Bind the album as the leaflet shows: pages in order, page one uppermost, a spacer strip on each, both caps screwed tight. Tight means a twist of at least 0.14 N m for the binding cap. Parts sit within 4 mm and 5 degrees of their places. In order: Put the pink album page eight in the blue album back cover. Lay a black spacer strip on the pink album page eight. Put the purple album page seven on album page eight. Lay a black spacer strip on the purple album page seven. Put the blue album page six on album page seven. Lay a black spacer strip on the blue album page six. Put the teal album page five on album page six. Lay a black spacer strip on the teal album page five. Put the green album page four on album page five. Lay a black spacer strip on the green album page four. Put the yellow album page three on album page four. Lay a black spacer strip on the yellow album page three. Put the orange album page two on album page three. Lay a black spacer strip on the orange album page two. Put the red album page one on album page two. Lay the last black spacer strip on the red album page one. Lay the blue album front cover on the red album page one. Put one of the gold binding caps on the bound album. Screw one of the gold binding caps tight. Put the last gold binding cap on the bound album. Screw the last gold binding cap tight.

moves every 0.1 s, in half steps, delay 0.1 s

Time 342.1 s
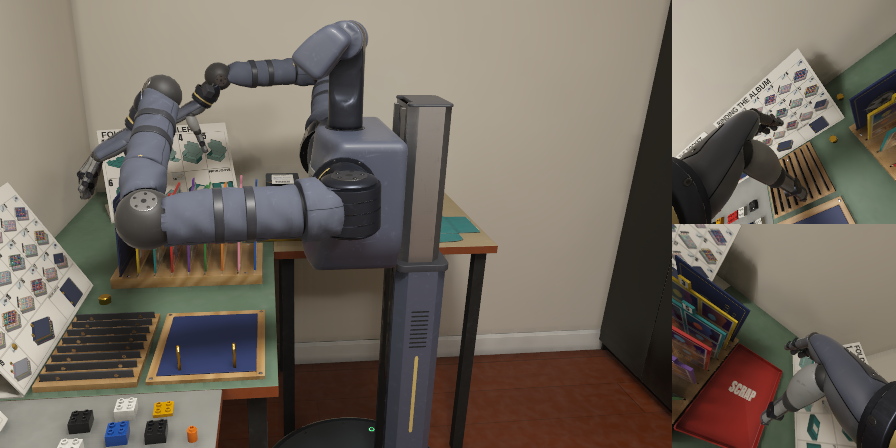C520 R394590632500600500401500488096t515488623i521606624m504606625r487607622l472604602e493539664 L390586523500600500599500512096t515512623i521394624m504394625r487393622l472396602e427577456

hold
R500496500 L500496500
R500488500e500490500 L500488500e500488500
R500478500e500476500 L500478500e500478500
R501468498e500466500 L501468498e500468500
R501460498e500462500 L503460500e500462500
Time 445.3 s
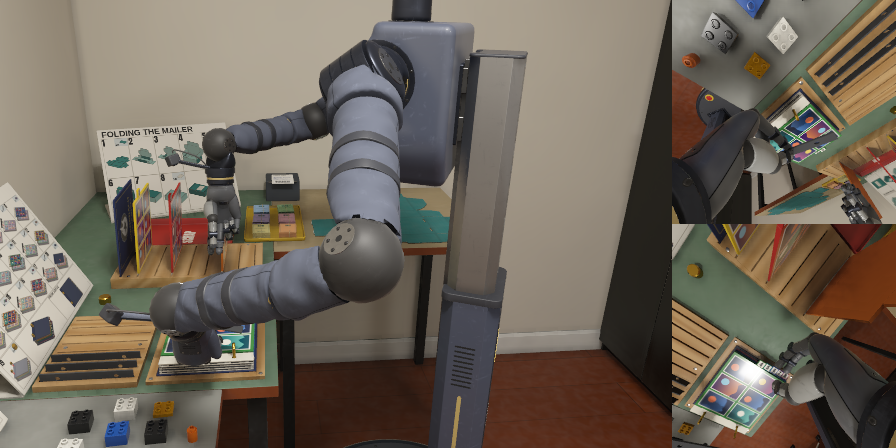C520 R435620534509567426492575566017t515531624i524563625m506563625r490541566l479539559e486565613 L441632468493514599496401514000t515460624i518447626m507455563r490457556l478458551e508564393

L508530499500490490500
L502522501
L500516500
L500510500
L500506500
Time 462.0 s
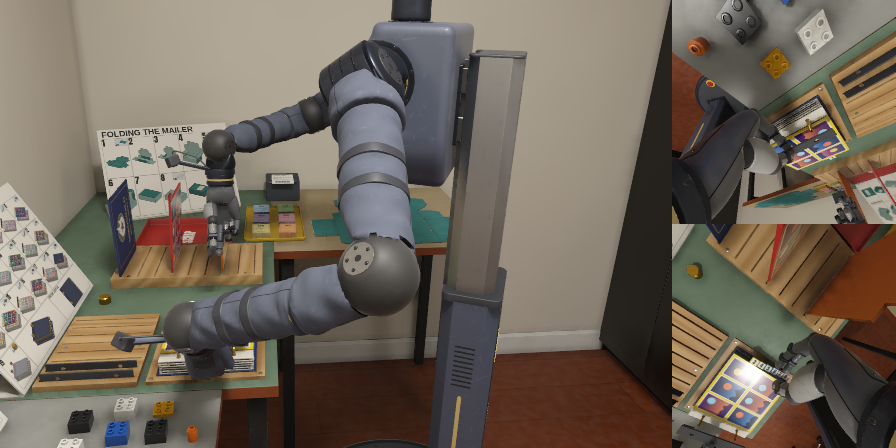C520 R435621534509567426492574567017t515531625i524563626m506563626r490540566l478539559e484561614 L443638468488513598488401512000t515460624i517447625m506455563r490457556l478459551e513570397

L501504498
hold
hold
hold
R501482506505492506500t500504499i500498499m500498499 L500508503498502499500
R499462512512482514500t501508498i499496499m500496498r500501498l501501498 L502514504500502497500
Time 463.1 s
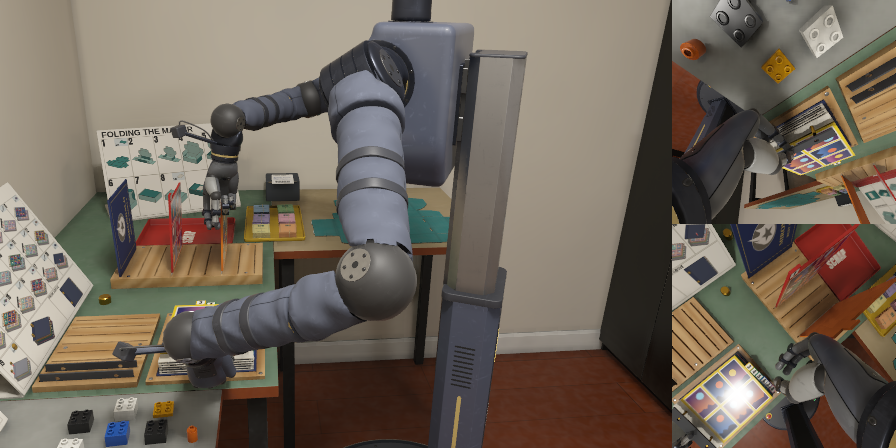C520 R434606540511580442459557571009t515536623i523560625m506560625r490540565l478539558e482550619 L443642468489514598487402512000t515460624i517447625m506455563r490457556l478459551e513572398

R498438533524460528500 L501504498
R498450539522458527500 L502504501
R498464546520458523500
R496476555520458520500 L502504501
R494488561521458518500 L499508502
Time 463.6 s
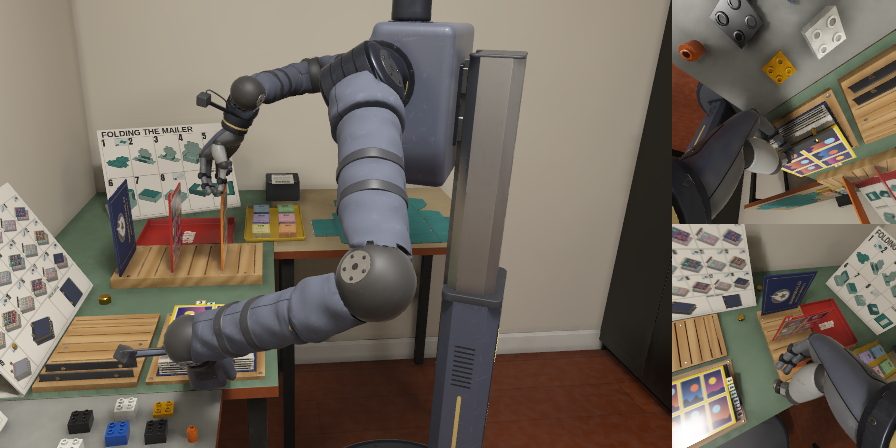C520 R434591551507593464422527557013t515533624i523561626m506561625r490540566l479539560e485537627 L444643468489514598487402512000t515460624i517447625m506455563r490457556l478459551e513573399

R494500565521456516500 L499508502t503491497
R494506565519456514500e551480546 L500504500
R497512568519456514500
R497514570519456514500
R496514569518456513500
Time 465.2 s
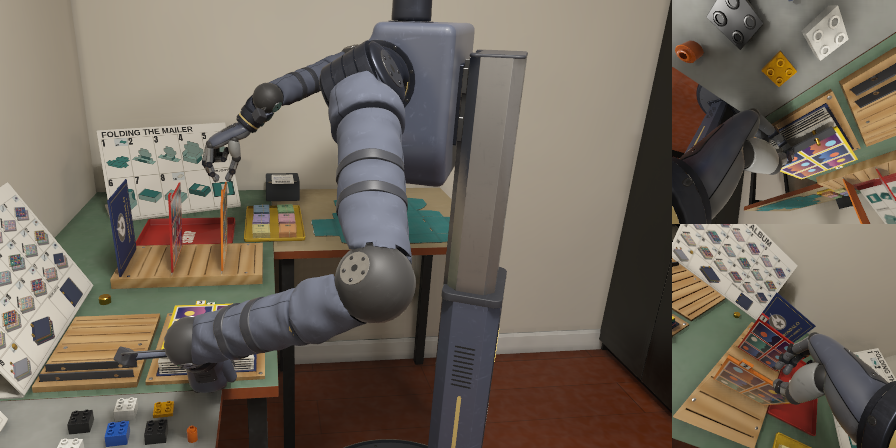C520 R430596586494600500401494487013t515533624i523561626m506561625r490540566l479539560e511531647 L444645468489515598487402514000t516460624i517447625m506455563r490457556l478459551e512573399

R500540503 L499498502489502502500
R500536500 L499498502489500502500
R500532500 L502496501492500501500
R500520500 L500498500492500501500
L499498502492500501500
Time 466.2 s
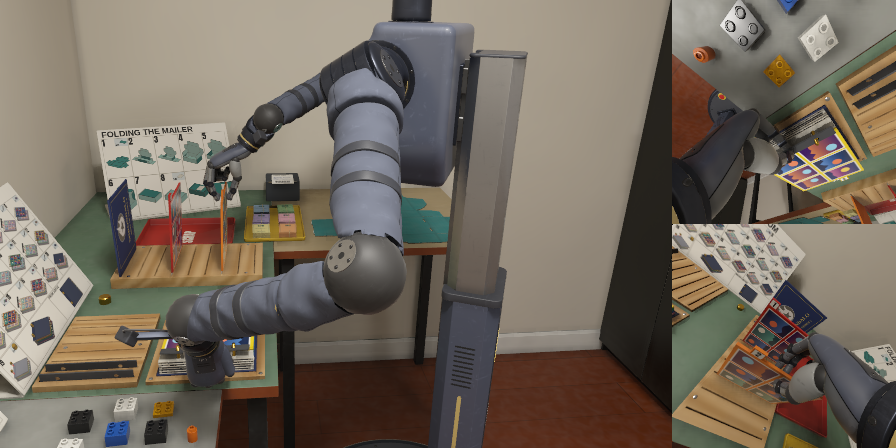C520 R430608586494600500401494487013t515533624i523561626m506561625r490540566l479539560e510537646 L443644468489528595488404527000t516460624i517447626m506455563r490457556l478459551e509569396

Ri500494500 Lt500501500i500499500
Rt500504500i500494500m500495500 Lt501502500i500498500
Rt500504500i500494500m500495500 L503500500t501503500i500497500
Rt500499500i500499499m500495500 Lt501503500
Rt501504498i499497498m500499499l500500499 L500500500t500502500
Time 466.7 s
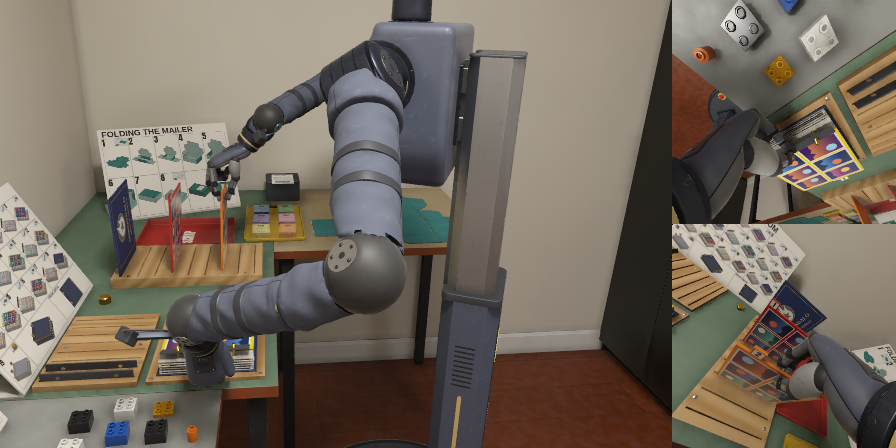C520 R430607586494600500401494487002t515537625i524554626m506554626r490540566l479539560e510537646 L443644468489528595488404527000t516463624i517445625m506455563r490457556l478459551e509569396

Rt501511496i499495498m500498498r500500498l500500498 Li499497500
Rt502516495i499493498m500496497r500500497l501500497 Li499496500
Rt502515495r500500497 Li499496501
Ri498492497m499494497r500500497l501501497
Rt501514495r500500497 Li500495501
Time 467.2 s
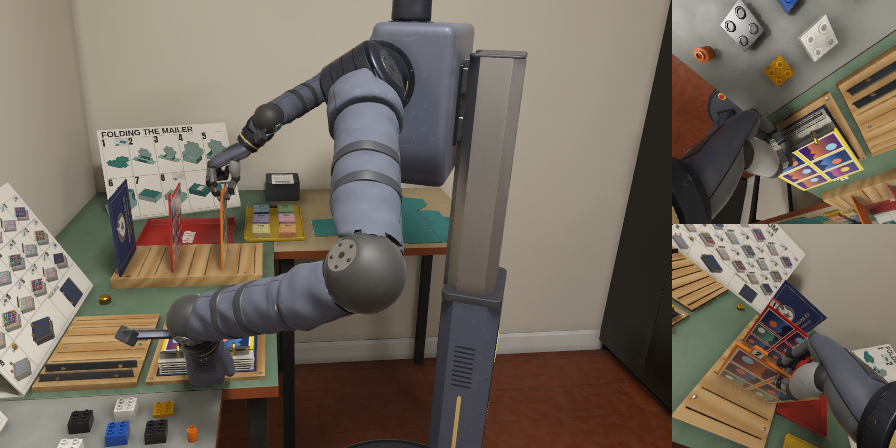C520 R430608586494600500401494487000t515539624i524553626m507554625r490540563l479539557e510537646 L443644468489528595488404527000t516464624i516444625m506455563r490457556l478459551e509569396

Rr500500497l500500498 L502502497i500495501
Ri498492497r500500497l500500498 L503500482
R500498500l500500498 L502496467499504502500i499495502
R500482500r500501497l500501498 L491484466499518514500
R501462498l500501498 L475470476500536527500i499501500m500500503r500502504l500500502
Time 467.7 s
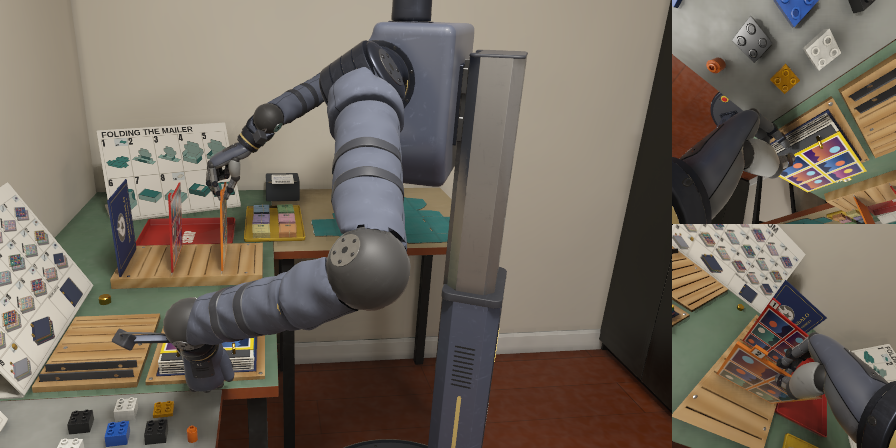C520 R430607586494600500401494487000t515542623i524552625m506552624r490540558l479540553e510537646 L444643463492528595491404528002t516464624i516439626m506455563r490457556l478459551e510567395

R500442490501502496500 L468464483498548536500t499500500m500500505r500501504l500501503
R499432474501502488500r499501499l500501499e473458490 L464464488499552542500i500502499m500501504r500502507l500502506
R500446433500502490500e448464476 L464468491499554542500m500501507
R505468394501506496500 L463474492499554542500r500500503l500500503
R508486376501508498500 L461478496499554542500m500500505r500500502l500500502
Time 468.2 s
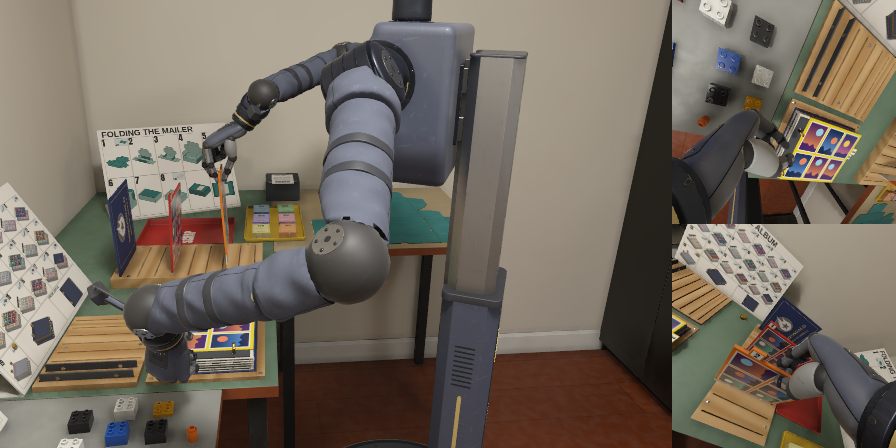C520 R431593576499600500401499489000t515539624i524552626m506554625r490542556l478542551e505529644 L436635459525533591537410522000t515464624i516441625m506457570r490459563l478461557e504565394

R506492375500510500500 L460480497499554542500r500500502
R508496379499510502500e412510417 L461482498499554542500
R509496384498514499500e417506408 L463482500496552542500m500500501r500500502l501500501
R507500410496528489500 L463484500496552542500
R503502442492546481500 L463484500499554542500
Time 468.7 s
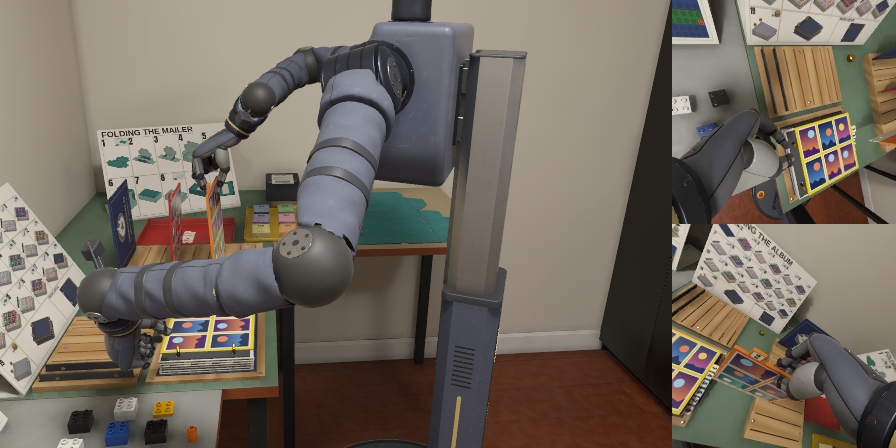C520 R433591543501600499400501502000t515539624i524553626m506554625r490542556l478542551e481531623 L426630458551550570574433494000t515464624i516441625m506457574r490459566l479461559e494568397

R500502467489554474500 L466484502499554542500
R502506481488554473500 L468484503496554542500
R501506486488554473500 L470486503496554542500
R501506486486554472500t503514495r500501499l500500499e486518465 L472488504496552542500
R499510484482552471500e494522478 L473492502496552542500
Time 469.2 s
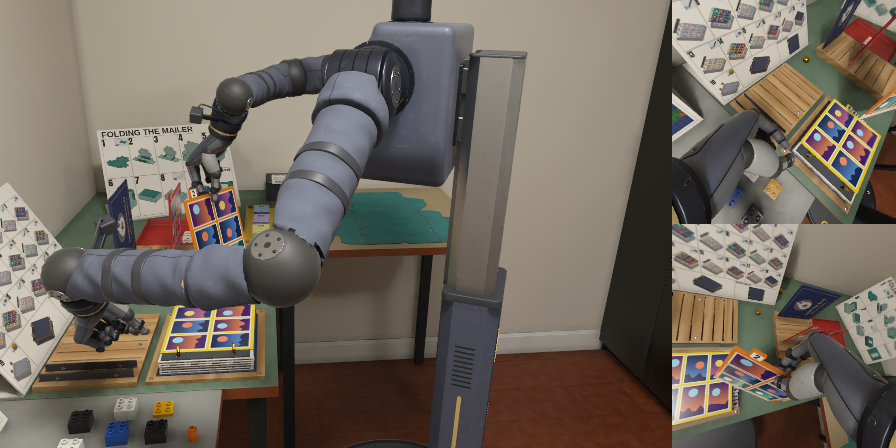C520 R434593534521596483417527548000t515538624i524553626m506554625r490542556l478542551e472537608 L417627457555573540581464454000t515464624i516441625m506457574r490459566l479460559e485570401

R499518484477548470500e501534486 L474494501496554542500
R500526483472542471500e510546497 L477494500497554540500
R500530483463536472500e517550508 L478494499496554542500
R498536483459532474500 L478496499496552542500
R497538480455530476500 L479496502496552542500
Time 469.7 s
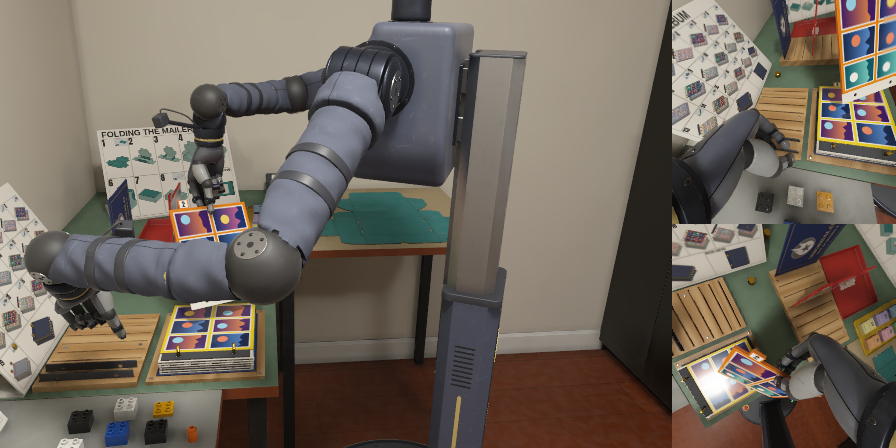C520 R434598528532579447453561564000t515538624i524553626m506554625r490543555l478542551e473547605 L409626456535593513557490418000t515464624i516441625m506457574r490459566l479460559e479572405

R498540479454528478500 L479496502496554542500
R500542480454528478500 L480494500496552539500
R500542480454528478500 L484496498496542532500
R498542479454528478500 L487498500498530523500
R506544475460526483500 L494498501500516513500
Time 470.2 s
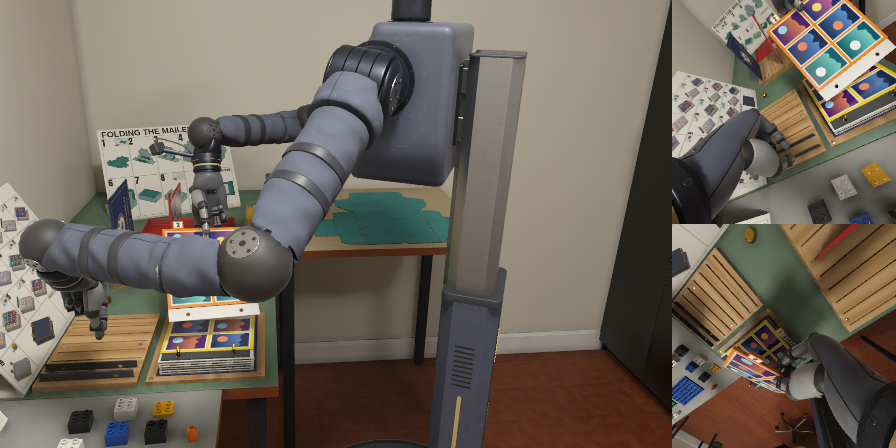C520 R434608521526541413485591538000t515538624i524553626m506554625r490543555l478542551e483565608 L402625455503600500517500401000t515464624i516441625m506457574r490459566l479460559e476572407

R516546472468522489500 L498500499
R522540471478518493500 L501500498500500500500
R520532477485512496500
R512522487493506500500
R506514495
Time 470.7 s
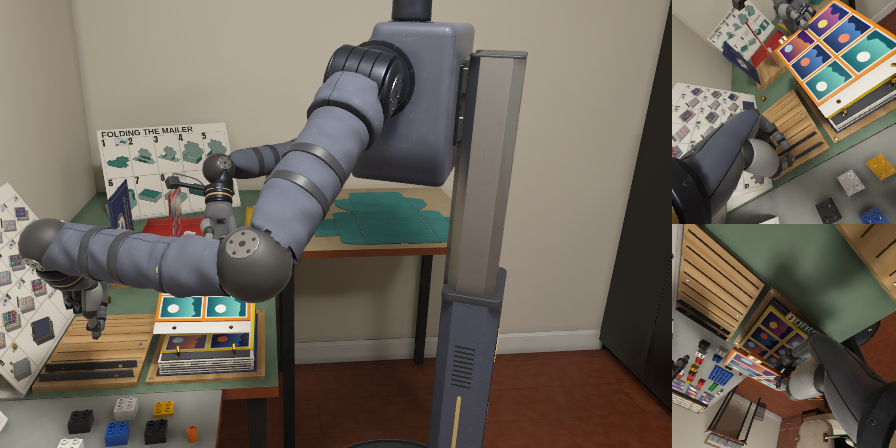C520 R437618513513518402498598517001t515538624i524553626m506554625r490543555l478542551e494580607 L402625455500600500512500401000t515464624i516441625m506457574r490459566l479460559e476572407

R501508498
R501506498
hold
hold
R502500501
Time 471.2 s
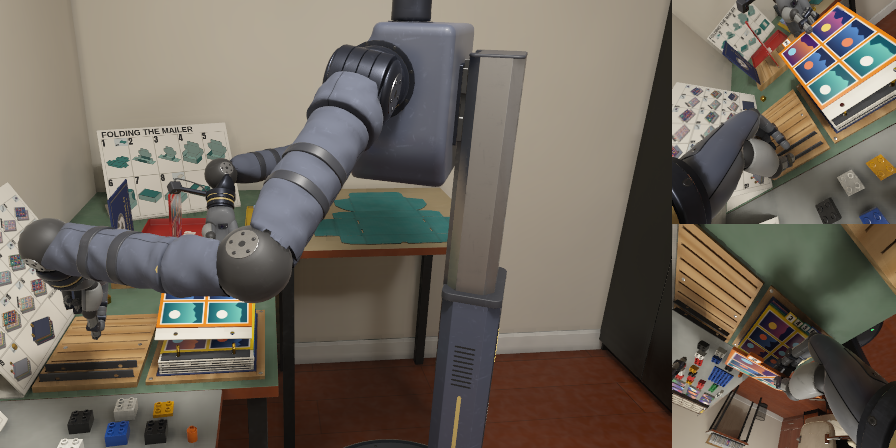C520 R437620513513518402498598517001t515538624i524553626m506554625r490543555l478542551e495581606 L402625455500600500512500401000t515464624i516441625m506457574r490459566l479460559e476572407

hold
hold
R500500500
L499502502t500502500i500498500
R502506501500502497500 L489516512
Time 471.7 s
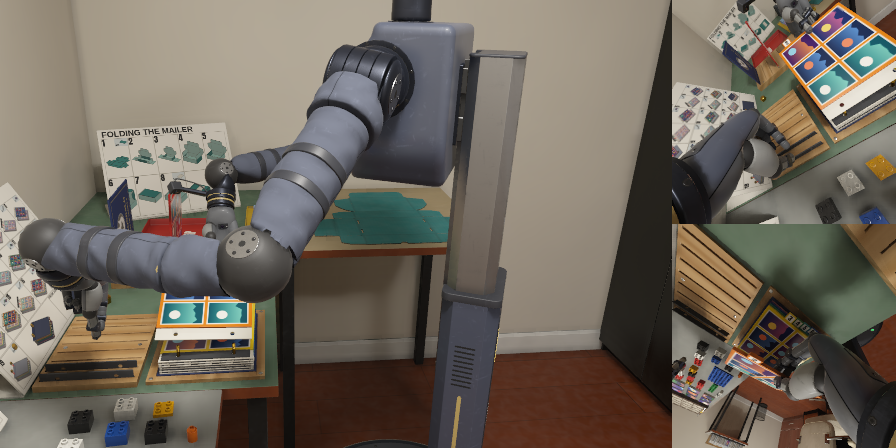C520 R437620513513518402498598517001t515538624i524553626m506554625r490543555l478542551e495581606 L402625455500600500512500401000t515464624i516441625m506457574r490459566l479460559e476572407

R500514503499502494500 L478532526
R499516504499502494500 L464550541
R499516504501502496500 L456564549
R502516504501502496500 L462556544
R502514504502502497500 L474538531
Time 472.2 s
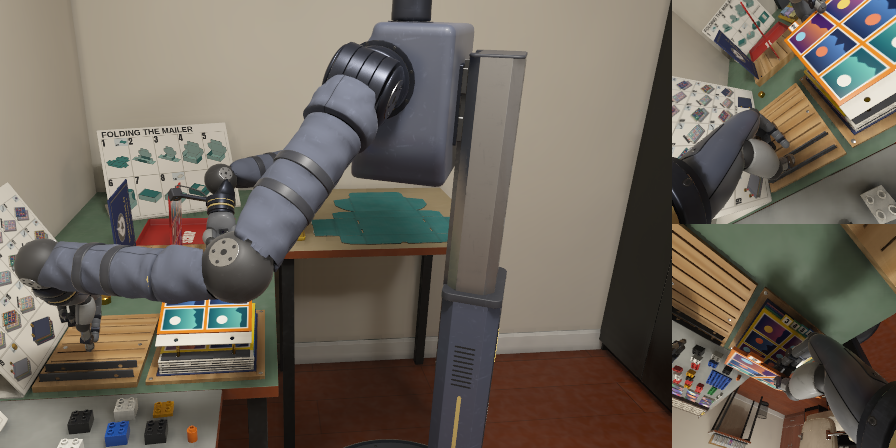C520 R438624514512517402502598518001t515538624i524553626m506554625r490543555l478542551e496582605 L393638465501600500512500401003t515466624i516440625m506457574r490459566l479460559e469578418

R502508501506500499500 L488518516
R501504498507500500500
R501504498510500503500e488488503
R500504500513500502500
R499504502512500501500 L500500500
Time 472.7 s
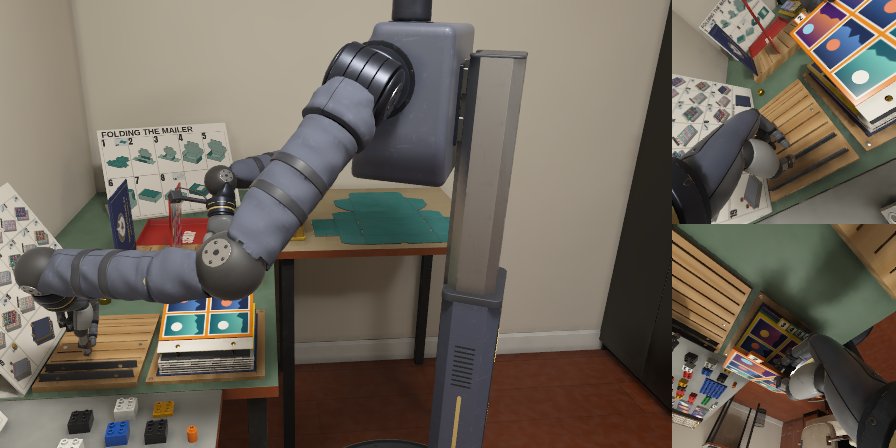C520 R438626514511524404502597525000t515538624i524553626m506554625r490543555l478542551e494581605 L391641468500600500512500401003t515466624i516440625m506457574r490459566l479460559e465580423

R500502500509500502500t502516494
hold
R500500500
hold
hold
R500502500504500501500 L500516500
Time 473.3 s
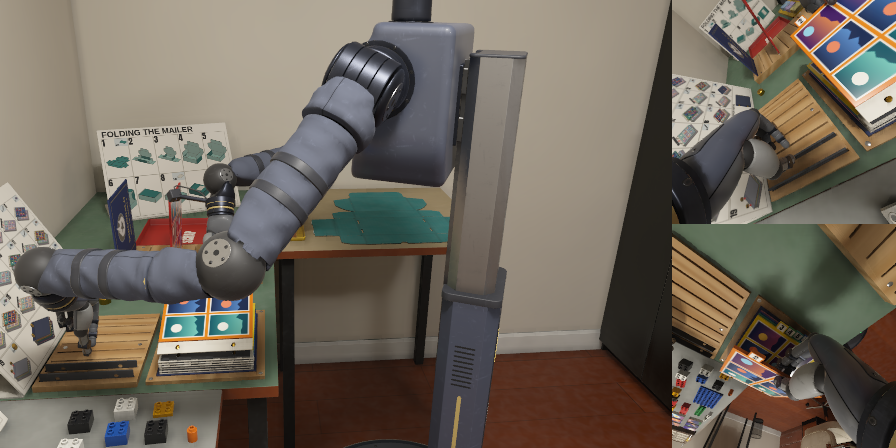C520 R438627514511529405501595530000t515538624i524553626m506554625r490543555l478542551e493579605 L391641468500600500512500401003t515466624i516440625m506457574r490459566l479460559e465581423

R500506500510500500500 L498532499
R502508501512500501500 L499534502
R500510503513500502500 L500530503
R500510503513500502500 L500524500
R500510500512500501500 L500518500
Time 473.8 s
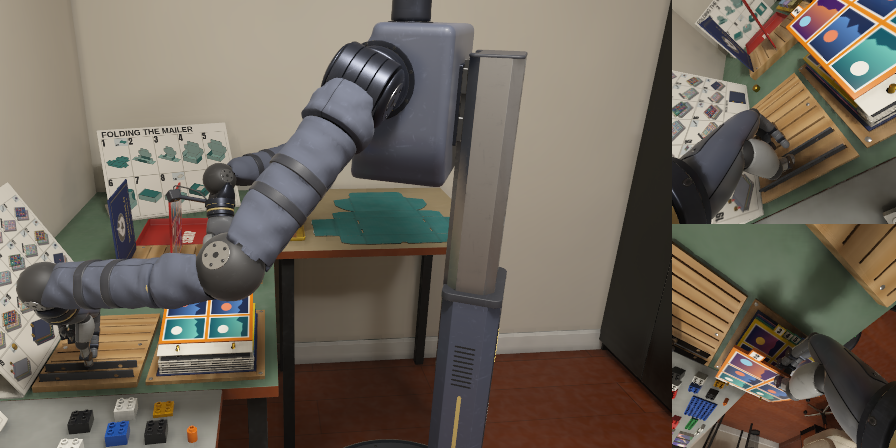C520 R438629514511538408500593538000t515538624i524553626m506554625r490543555l478542551e491578604 L391648468500600500512500401003t515466624i516440625m506457574r490459566l479460559e465582426

R500508500512500501500 L500510500
R502506501509500502500
R502504501504500501500 L500500500
hold
Li499500500
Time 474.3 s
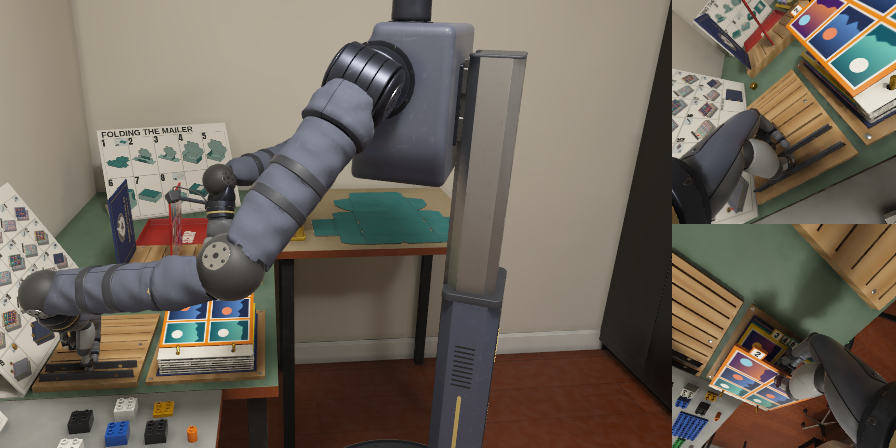C520 R438632514510545411499589546000t515539624i524553626m506554625r490543555l478542551e489577603 L391651468500600500512500401003t515466624i516440625m506457574r490459566l479460559e464583428

hold
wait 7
Li500500501
hold
hold
R499512502506494502500t502510497i498494498m500496498 Lt500496501i501506500
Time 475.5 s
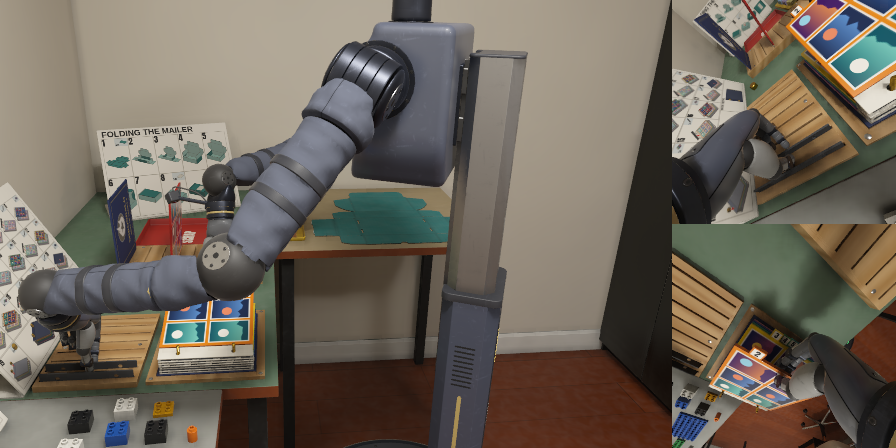C520 R438632514510545411499589546000t515539624i524553626m506554625r490543555l478542551e489577603 L391651468500600500512500401003t515466624i516440626m506457574r490459566l479460559e464583428

R499524504511490506500t500502499i500499499m500499499 L500502500t500496500i501507499
R498528506512488507500t500499500i500501500m500501500 Lt500495500i501508499
R500528507512488507500t500497500i500502500m500502500 Lt500494500
R499522512514490505500t500496500i500503500m500503500 Lt500497500i500501500
R500516517516492505500t500495500i500506499m500505499r500500501l500500501 Lt500496498i501505498m500500499r500500499
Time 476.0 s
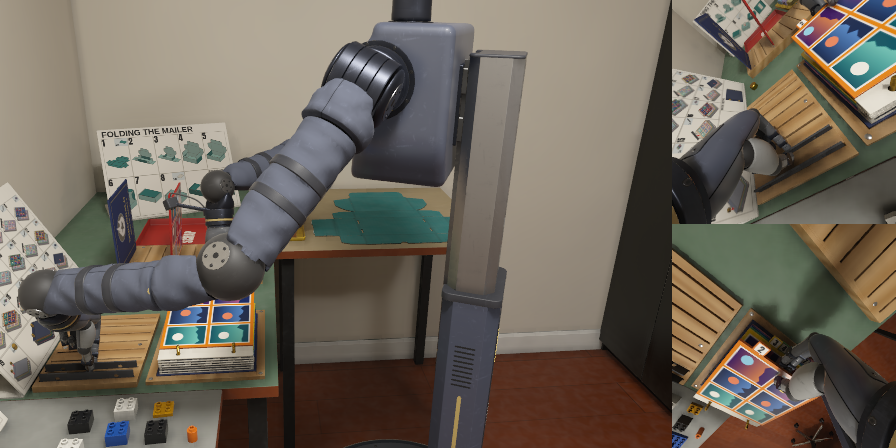C520 R438638516515553417491585553004t515537624i525556626m506556626r490543555l478542551e488577600 L391651468500600500512500401000t515462625i516447626m506457574r490459566l479460559e464583428

R498508523516496505500t500495500i500508499m500505500r500499504l500499504 Lt501493496i502510496m500500497r500500497l500500498
R497496528516500505500i499508499m500504500r500497505l501497504 L500498500
R496474535513504502500i499503499r500498506l500499504 L500474500500498497500t501492498m500500497r500500497l501500497
R496450539509506502500i499499500r500499503l500500502e494468535 L501448498500492493500m500500497r500500497
R494430545504508501500r500500502l500500502 L511444496504472478500m500500497r500500497l501500498
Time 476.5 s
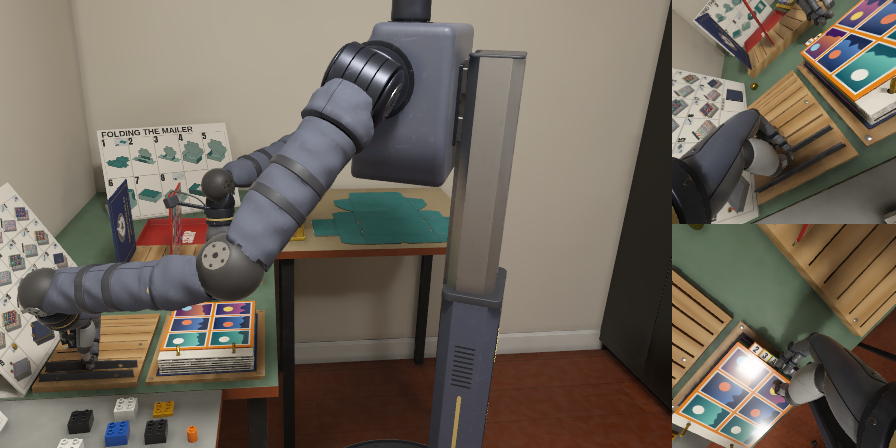C520 R437638523515565426487576564018t515531624i524565625m506563625r490540561l478539555e486574602 L391649468501600500513500401000t515461624i517448625m506457571r490459563l479460557e464582427

R496422545503510500500r500500502 L521454496507450460500t501492497m500500497r500500497l500500498
R497436538501508498500l501500502 L526462495507440450500
R496456525498504499500r500500502 L528466493507438448500m500500497r500500497l500500498
R498478513r500500502l501500502 L530468493510438447500
R498492503500500500500r500500502 L530468493510436447500m500500497r500499498l500499498
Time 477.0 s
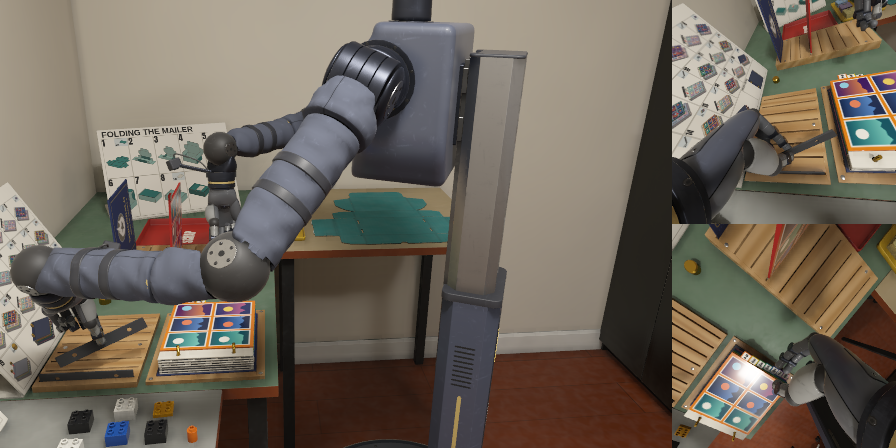C520 R436621534509567426492574566017t515531624i523563625m506563625r490540564l478540558e486566613 L397636467533593513553493416000t515461624i517448625m507456567r490460559l479460554e468580420

L532468491508436446500e528490466
L535472494508438446500e532488464
L536480495507438448500m500499499r499499499l500499499
L541488496507438448500
L545494494508438446500
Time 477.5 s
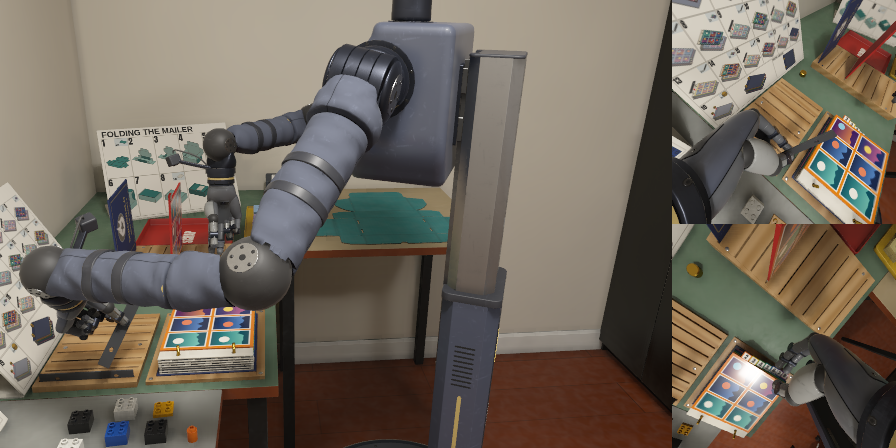C520 R435620534509567426492574566017t515531624i523563625m506563625r490540566l479539559e486565613 L407627466556567548582462457000t515461624i517448625m507456564r490459557l479459552e476578411

L549498494508440443500m500499499r500499499
L554504495508440443500
L557510498505440444500
L560514500505440444500
L563514500508442443500
